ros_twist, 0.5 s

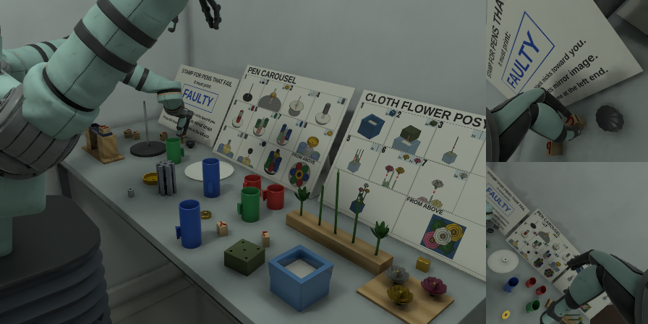R 452 -67 432, 0 0 -100, 100 0 0, 81, tips 13 -10 103, 18 89 104, 3 89 105. L 656 377 22, -9 15 -99, -83 -55 0, 8, tips 13 -23 105, 13 -50 106, 5 -37 62. Base. Camera -44 -880 530, 56 73 -39, 79 -61 -1

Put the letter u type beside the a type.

right_twist: {linear: {x: 0.000, y: 0.000, z: 0.000}, angular: {x: 0.00, y: 0.00, z: 0.00}}
right_gripper: {position: 0.081}
right_thumb: {thumb_x: 0.000, thumb_y: 0.000, thumb_z: 0.000}
right_index: {index_x: 0.000, index_y: 0.000, index_z: 0.000}
right_middle: {middle_x: 0.000, middle_y: 0.000, middle_z: 0.000}
left_twist: {linear: {x: -0.008, y: 0.003, z: 0.104}, angular: {x: 0.00, y: 0.00, z: 0.13}}
left_gripper: {position: 0.000}
left_thumb: {thumb_x: 0.001, thumb_y: -0.016, thumb_z: -0.005}
left_index: {index_x: 0.002, index_y: 0.011, index_z: -0.005}
left_middle: {middle_x: 0.000, middle_y: 0.000, middle_z: -0.009}
cmd_vel: {linear: {x: 0.000, y: 0.000}, angular: {z: 0.000}}
